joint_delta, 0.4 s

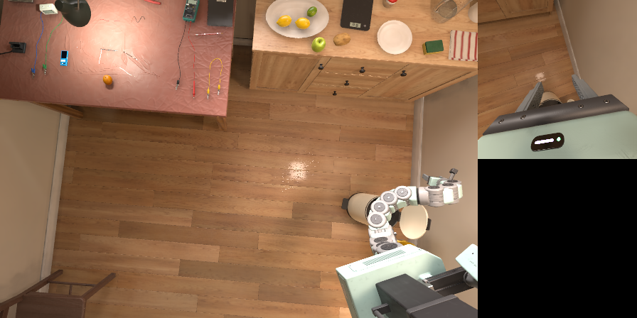R joints 0 10 -26 26 -48 -36 -73, 684 163 761, 35 12 -93, 85 -45 27, 69. Torso joints 237. Base. Camera -358 527 2251, 1 5 -100, 95 -31 0

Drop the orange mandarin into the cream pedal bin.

R402501457506446510571511 B500500500
